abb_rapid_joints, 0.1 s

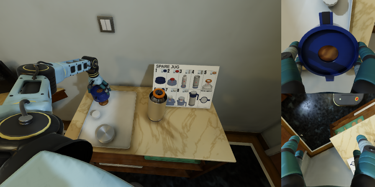R joints -8 116 22 124 118 -86 -50, 365 -302 419, 0 0 -100, 0 100 0, 112, tips 19 -66 131, 19 66 131, -19 66 131, -19 -66 131. L joints 61 70 -85 54 -84 66 99, 436 596 131, 0 0 -100, -45 89 0, 112, tips 19 65 131, 19 -65 131, -19 -64 131, -19 66 131. Torso joints 798. Base. Head 34 48. Camera 118 45 736, 55 37 -74, 56 -83 0
T_ROB_R: MoveAbsJ [-7.8,115.6,21.6,124.3,118.0,-85.7,-50.1], vmax, fine, tool0;
T_ROB_R: g_MoveTo 111.7;
T_ROB_R: Set_thumb [18.6,-65.8,131.2];
T_ROB_R: Set_index [18.6,65.7,131.2];
T_ROB_R: Set_middle [-18.6,65.7,131.2];
T_ROB_R: Set_ring [-18.6,-65.7,131.2];
T_ROB_L: MoveAbsJ [61.5,70.0,-85.3,53.7,-84.4,66.4,98.7], vmax, fine, tool0;
T_ROB_L: g_MoveTo 111.7;
T_ROB_L: Set_thumb [18.9,64.5,131.0];
T_ROB_L: Set_index [18.6,-64.6,131.2];
T_ROB_L: Set_middle [-18.6,-64.2,131.4];
T_ROB_L: Set_ring [-18.6,66.4,130.8];
Set_torso [797.7];
Set_base [0.0,0.0,0.0];
Set_head [34.1,47.9];

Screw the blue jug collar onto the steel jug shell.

T_ROB_R: MoveAbsJ [-7.8,115.5,21.6,124.3,118.0,-85.8,-50.1], vmax, fine, tool0;
T_ROB_L: MoveAbsJ [61.8,70.6,-85.2,54.8,-84.6,66.8,99.1], vmax, fine, tool0;
T_ROB_L: g_MoveTo 97.9;
T_ROB_L: Set_thumb [18.9,58.3,133.0];
T_ROB_L: Set_index [18.6,-55.9,134.3];
T_ROB_L: Set_middle [-18.6,-56.8,133.8];
T_ROB_L: Set_ring [-18.6,55.5,134.3];
